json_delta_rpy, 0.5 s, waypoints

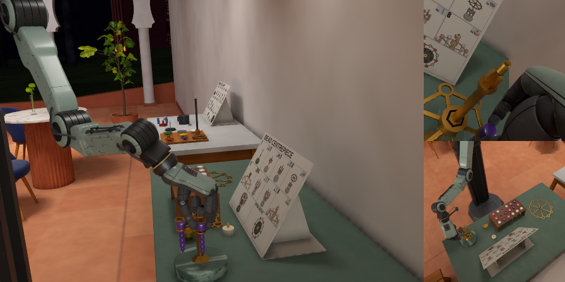R 529 -491 162, 2 -1 -100, 97 -26 2, 8, tips 20 37 149, 21 74 150, 8 53 78, -14 51 69. Camera 400 -1418 594, 17 96 -23, 98 -19 -5

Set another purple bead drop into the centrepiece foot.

{"arm": {"position": {"x": 0.0, "y": -0.3, "z": -2.8}, "rotation": {"roll": -0.1, "pitch": -0.1, "yaw": 0.0}, "grip": 0.00, "thumb": {"thumb_x": 0.0, "thumb_y": 7.0, "thumb_z": -2.0}, "index": {"index_x": 0.3, "index_y": -6.1, "index_z": -1.7}, "middle": {"middle_x": -0.1, "middle_y": 0.0, "middle_z": 0.1}, "ring": {"ring_x": 0.1, "ring_y": -0.9, "ring_z": 0.5}}}
